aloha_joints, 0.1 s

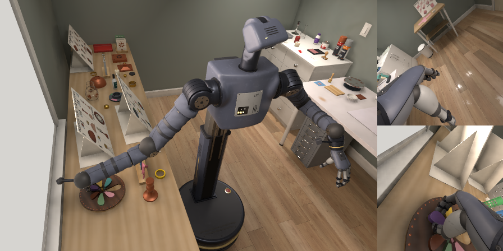R joints -3 35 74 49 -23 -96 115, 16 -726 801, -1 -3 -100, -98 21 1, 24, tips 15 27 124, 24 66 125, 6 66 125, -10 42 58, -22 41 52. L joints -27 46 19 129 40 -67 18, 387 381 972, 0 0 -100, -100 0 0, 96, tips 15 12 123, 21 -106 124, 4 -106 125, -13 -107 122, -28 -104 102. Torso joints 817. Base. Camera 862 -578 1890, -70 29 -65, 32 94 7
[-0.471, 0.807, 0.338, 2.255, 0.704, -1.177, 0.307, 1.00, 0.015, 0.012, 0.123, 0.021, -0.106, 0.124, 0.004, -0.106, 0.125, -0.013, -0.107, 0.122, -0.028, -0.104, 0.102, -0.044, 0.605, 1.286, 0.851, -0.400, -1.681, 2.008, 0.25, 0.015, 0.027, 0.124, 0.024, 0.066, 0.125, 0.006, 0.066, 0.125, -0.010, 0.042, 0.058, -0.022, 0.041, 0.052, 0.817, 0.000, 0.000, 0.000]

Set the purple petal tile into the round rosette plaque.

[-0.470, 0.807, 0.338, 2.255, 0.703, -1.177, 0.307, 1.00, 0.015, 0.012, 0.123, 0.021, -0.106, 0.124, 0.004, -0.106, 0.125, -0.013, -0.107, 0.122, -0.028, -0.104, 0.102, -0.040, 0.613, 1.284, 0.834, -0.400, -1.673, 2.011, 0.10, 0.016, 0.034, 0.123, 0.024, 0.062, 0.124, 0.006, 0.063, 0.124, -0.010, 0.042, 0.057, -0.021, 0.041, 0.052, 0.817, 0.000, 0.000, 0.000]
